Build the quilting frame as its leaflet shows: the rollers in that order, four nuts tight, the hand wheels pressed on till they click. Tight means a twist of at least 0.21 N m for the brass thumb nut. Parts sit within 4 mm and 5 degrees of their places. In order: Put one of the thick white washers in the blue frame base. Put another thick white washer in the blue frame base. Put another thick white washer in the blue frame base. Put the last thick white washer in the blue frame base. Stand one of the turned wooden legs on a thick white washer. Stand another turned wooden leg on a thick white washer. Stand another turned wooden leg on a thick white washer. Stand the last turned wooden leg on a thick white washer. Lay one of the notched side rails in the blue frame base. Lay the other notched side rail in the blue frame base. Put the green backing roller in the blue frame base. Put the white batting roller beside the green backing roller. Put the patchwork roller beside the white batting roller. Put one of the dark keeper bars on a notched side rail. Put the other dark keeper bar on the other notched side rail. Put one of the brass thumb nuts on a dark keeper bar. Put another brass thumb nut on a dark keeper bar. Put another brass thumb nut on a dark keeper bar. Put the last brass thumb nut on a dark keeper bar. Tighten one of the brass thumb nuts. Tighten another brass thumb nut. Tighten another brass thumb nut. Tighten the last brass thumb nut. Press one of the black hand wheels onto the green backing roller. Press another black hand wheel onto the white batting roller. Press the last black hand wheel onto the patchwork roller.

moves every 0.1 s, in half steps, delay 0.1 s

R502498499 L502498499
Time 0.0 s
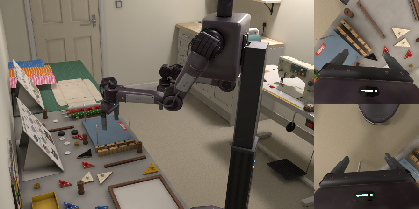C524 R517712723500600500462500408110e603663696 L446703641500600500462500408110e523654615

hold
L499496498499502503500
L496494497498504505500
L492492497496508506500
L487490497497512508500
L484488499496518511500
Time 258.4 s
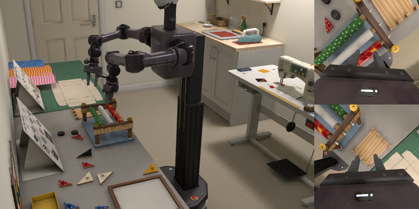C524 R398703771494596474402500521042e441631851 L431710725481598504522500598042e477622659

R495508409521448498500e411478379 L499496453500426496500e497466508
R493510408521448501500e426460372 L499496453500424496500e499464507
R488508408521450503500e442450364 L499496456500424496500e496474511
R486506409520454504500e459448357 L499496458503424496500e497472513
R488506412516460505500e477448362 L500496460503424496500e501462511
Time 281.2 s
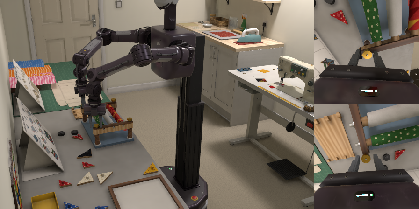C524 R393718732501600500529500404041e421625796 L423718664500600500600500504041e487612647

R504498500501464502500e500486487 L504496500501466502500
R503498501500432500500e503466479 L503498501501432502500
R502498499500410500500 L503498501500410500500
R503498501500398500500 L503498501500398500500
R504500503500392500500 L503500501500392500500
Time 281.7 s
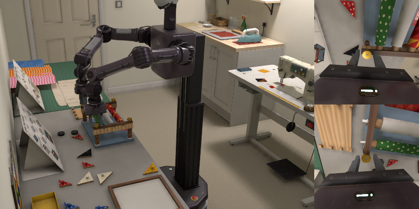C524 R393718732500600500575500434041e422618794 L423718664499600500583501556041e488617645

R503496501500390500500 L503498501500392500500
R503498501500392500500 L503498501500392500500
R503498501500392500500 L503500501500392500500
R504498503500392500500e503490487 L503500501500392500500e497510504
R503498501500394500500 L503498501501392502500e497498504
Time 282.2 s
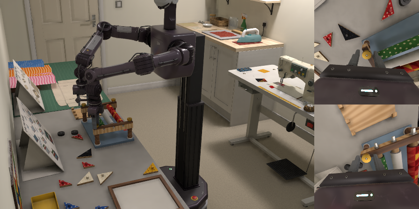C524 R393717732500600500594500533041e423613792 L423718664500600500493500600041e490622643

R502498504500392500500e502500490 L503496501501392502500e495500504
R503498501500392500500e499506494 L503496501500392500500e494500505
R503500501500392500500e499506494 L504498503500392500500e493504508
R502500504500392500500e499508494 L502500504500392500500e494504505
R502498504500392500500e501504493 L503498501500392500500e492504506
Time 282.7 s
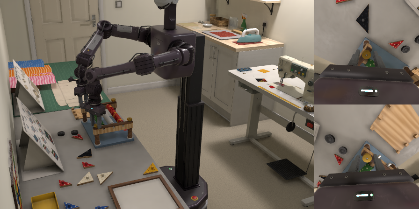C524 R393718732500600500519500598041e423612792 L423718664500600500410500543041e490622643

R503498501500392500500e500502491 L500496500500392500500e495500509
R503498501500392500500e499506494 L500498500500392500500e494504505
R503498501500392500500 L503500501500392500500e494502505
R501498502500392500500e501500493 L504500503500392500500e495502504
R503496501500392500500e498508496 L503496501500392500500e495502504
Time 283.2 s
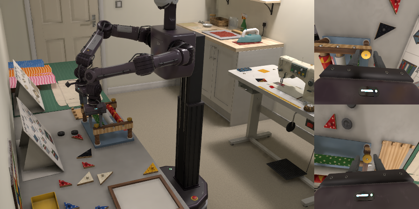C524 R393718732500600501424500565041e423612791 L423718664500600500417500444041e490622643

R501498502500392500500e498508496 L503498501500392500500e494498505
R504500503500396500500 L504500503501396502500e494502505
R503498501499416498500e501500493 L502498504501416502500
R503498501500440500460e500518500 L503500501500440500460e491506504
R502500504500468500500 L504500500500468500500
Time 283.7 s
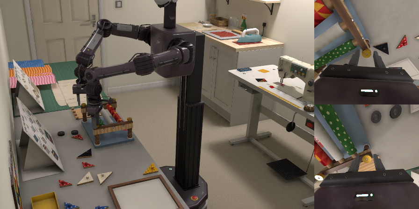C524 R393718732500600500402500480041e423612792 L423718664499600500495500400041e490623643

L500494500500490500500
hold
hold
hold
hold
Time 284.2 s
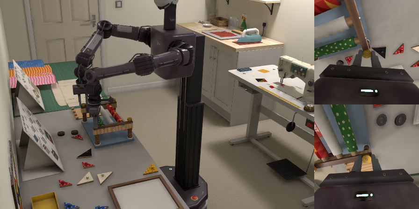C524 R393717732500600500404500471027e423612792 L423718664500600500504500400026e490623643

hold
R503500501500506500500 L503498501500506500500
R503500501500534500500 L503498501500536500500
R503500501500568500500 L503498501500568500500
R503500501500590500500 L503498501500590500500e490476512
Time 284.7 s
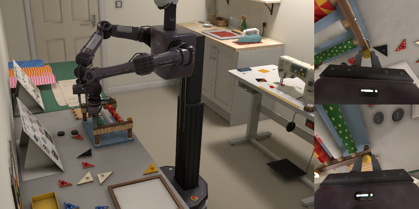C524 R393717732500600500400500498027e422614793 L423718664500600500476500403025e489621644

R503500501500602500500 L503498501500602500500
R504500500500608500500 L503498501498608501500
R504500500500608500500 L502498499498608501500
R504502500500608500500 L502498499498608501500e488474517
R504502500500608500500e499512494 L502498499498608501500e489484514
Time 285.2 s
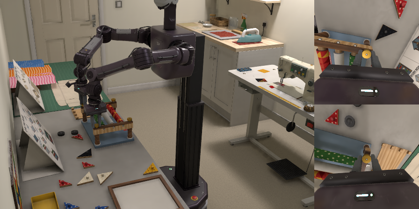C524 R392717732500600500446500584027e421622795 L423718664500600500405500469025e488614646

R504502500500608500500e502502490 L501498497498608501500
R506502499500608500500e500502491 L501498497500608500500e493500508
R506502499500608500500e500502491 L499498498498608501500e498508501
R505502497500608500500e499504494 L499498498498608501500
R505500497500608500500e500506491 L498498496498608501500e495504504
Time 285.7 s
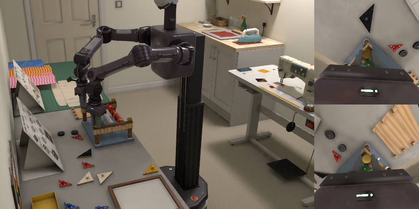C524 R392717733500600500546500589027e421621795 L423718664500600500426500567025e487612647

R505500497500606500500e500508491 L496498497498608501500e496510502
R505502496500606500500e500502491 L497498499500608500500e494506505
R505502496499608498500e500502491 L497498499500608500500e494504505
R505502496498608501500e501504493 L497498499501608502500e495502504
R503502496498608501500e499508494 L497500499501610502500e497502504
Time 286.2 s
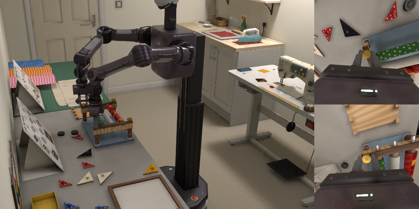C524 R393717733500600501600500504027e422621795 L423718664500600500521500598025e487613647

R503502496498608501500e501506493 L498500501501608502500e495504504
R503502496498608501500e501502493 L498498501500608500500e495502504
R503502496498608501500e501504493 L498498501500608500500e495502504
R503502496498604501500e500500491 L498498501500604500500e495504504
R503502496498584501500 L499498503500586500500
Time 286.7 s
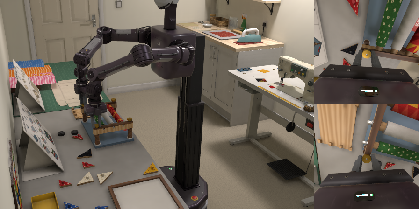C524 R393717733500600501555500416027e421621795 L423718664500600500595500532025e487612647

R501502497498560501500 L499498503500562500500
R501502497498532501500 L499498503500532500500
L499498503500510500500
hold
hold
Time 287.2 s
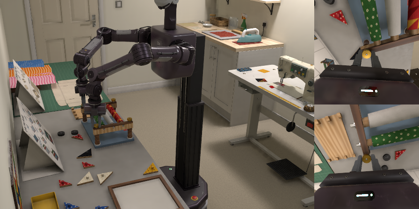C524 R393717732500600501529500404027e421623796 L423718664500600500600500503025e487611648

R501500497500500500515 L499498503500498500516
R501500497500500500514
R501500497498498501500
hold
L504500503500500500500
hold
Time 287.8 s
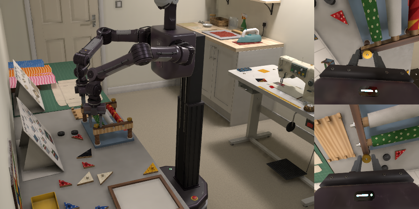C524 R393718732500600500529500404041e421623796 L423718664500600500600500503041e487611648

R505498502500480500500e500490491 L504498500500480500500
R504498503500448500500 L504496500500448500500
R502496499500420500500 L504498500500420500500
R503498501500402500500 L503500501500402500500
R500498500498394501500e504474485 L503500501501394502500
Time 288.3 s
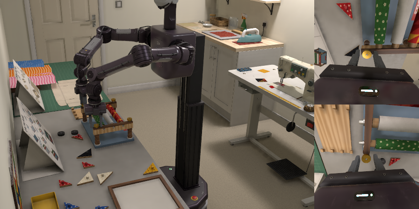C524 R393718732500600500568500427041e422619794 L423718664500600500588500547041e488615646

R501500502500392500500 L502500499501392502500
R503498501500392500500 L503498501500392500500
R503498501500392500500 L503498501500392500500
R502498504500392500500 L503498501500392500500
R503498501500392500500e501498488 L501498502500392500500e496508506
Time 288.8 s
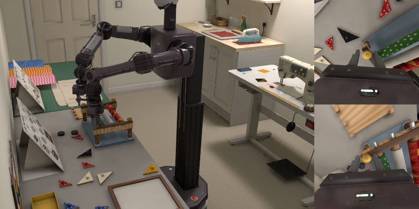C524 R393718732500600500597500523041e423612791 L423718663500600500503500600041e490623643

R503498501500392500500 L502498504500392500500e492496506
R504500503500392500500e499506494 L502498504500392500500e495500507
R503498501498392501500e498510496 L504498503500392500500e496506506
R502500504500392500500e500506496 L503498501500392500500e494506505
R501498502500392500500e501504493 L503498501500392500500e493498504
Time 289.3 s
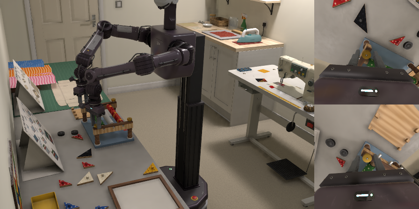C524 R393718732500600500529500596041e423612791 L423718664500600500415500553041e490622643

R503498501500392500500e499508494 L503498501500392500500e494500505
R503498501500392500500 L503498501500392500500e494500505
R503498501500392500500e501502493 L503500501500392500500
R503498501500392500500e498510496 L503498501500392500500e497504504
R502500504500392500500e498510496 L504498500500392500500e495496504
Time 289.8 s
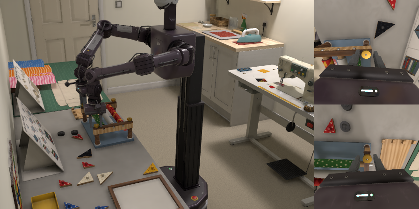C524 R393718732500600500432500573041e423612791 L423718664500600500412500453041e490622643

R501500502500392500500e501502493 L503496501500392500500e494498505
R503498501500392500500e501502493 L502498504500392500500e494504505
R503498501500404500500 L501498502500404500500e493502504
R502498504500428500500e499506498 L503498501500426500500
R503498501500454500460 L503498501500454500460
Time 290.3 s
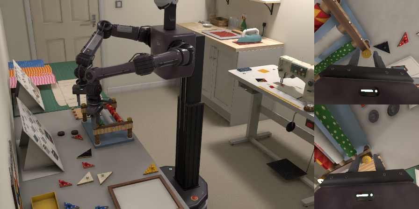C524 R393718732500600500401500485041e423612791 L423717664500600500489500401041e490622643

L503498501500482500500
R501498502500496500500 L503498501
hold
R503498501
hold
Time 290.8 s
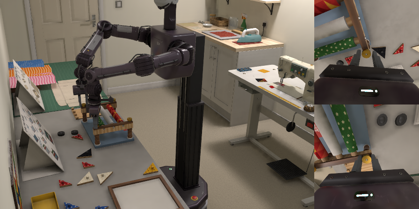C524 R393718732500600500404500471027e423612791 L423717664500600500503500400026e490623643

hold
hold
R501498502500518500500 L502498499500518500500
R501498502500550500500 L502498499500550500500
R501498502500578500500 L502498499500580500500e491480509
